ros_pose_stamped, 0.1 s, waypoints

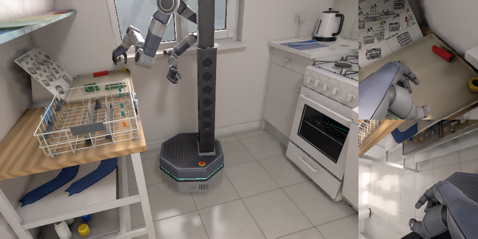R 69 -3 828, -60 77 -22, 67 33 -67, 12, tips 15 27 124, 15 66 125, 7 43 74, -10 41 66, -21 39 60. L 458 -90 937, 7 -28 -96, -97 -23 0, 31, tips 15 -15 124, 15 -78 125, 6 -44 75, -10 -40 66, -21 -39 60. Base. Camera -1 1399 1328, 5 -87 -50, -100 -2 -6
right_pose: {position: {x: 0.0686, y: -0.0035, z: 0.8279}, orientation: {x: -0.578, y: -0.527, z: -0.048, w: 0.622}}
right_gripper: {position: 0.0125}
right_thumb: {thumb_x: 0.0148, thumb_y: 0.0273, thumb_z: 0.1240}
right_index: {index_x: 0.0153, index_y: 0.0662, index_z: 0.1255}
right_middle: {middle_x: 0.0067, middle_y: 0.0433, middle_z: 0.0743}
right_ring: {ring_x: -0.0099, ring_y: 0.0405, ring_z: 0.0658}
right_little: {little_x: -0.0209, little_y: 0.0392, little_z: 0.0596}
left_pose: {position: {x: 0.4585, y: -0.0898, z: 0.9367}, orientation: {x: 0.777, y: -0.613, z: 0.113, w: 0.090}}
left_gripper: {position: 0.0309}
left_thumb: {thumb_x: 0.0147, thumb_y: -0.0151, thumb_z: 0.1244}
left_index: {index_x: 0.0149, index_y: -0.0783, index_z: 0.1252}
left_middle: {middle_x: 0.0057, middle_y: -0.0437, middle_z: 0.0746}
left_ring: {ring_x: -0.0103, ring_y: -0.0404, ring_z: 0.0663}
left_little: {little_x: -0.0215, little_y: -0.0388, little_z: 0.0599}
base: {forward: 0.0000, left: 0.0000, turn_left: 0.000}

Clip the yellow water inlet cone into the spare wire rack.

right_pose: {position: {x: 0.0681, y: -0.0027, z: 0.8280}, orientation: {x: -0.577, y: -0.531, z: -0.047, w: 0.619}}
right_gripper: {position: 0.0124}
right_thumb: {thumb_x: 0.0148, thumb_y: 0.0265, thumb_z: 0.1250}
right_index: {index_x: 0.0146, index_y: 0.0654, index_z: 0.1255}
right_middle: {middle_x: 0.0066, middle_y: 0.0434, middle_z: 0.0744}
right_little: {little_x: -0.0209, little_y: 0.0395, little_z: 0.0599}
left_pose: {position: {x: 0.4657, y: -0.1330, z: 0.9159}, orientation: {x: 0.775, y: -0.597, z: 0.163, w: 0.126}}
left_gripper: {position: 0.0311}
left_thumb: {thumb_x: 0.0148, thumb_y: -0.0158, thumb_z: 0.1244}
left_index: {index_x: 0.0148, index_y: -0.0782, index_z: 0.1252}
left_middle: {middle_x: 0.0067, middle_y: -0.0428, middle_z: 0.0731}
left_ring: {ring_x: -0.0104, ring_y: -0.0415, ring_z: 0.0647}
left_little: {little_x: -0.0213, little_y: -0.0395, little_z: 0.0593}
base: {forward: 0.0000, left: 0.0007, turn_left: 0.000}
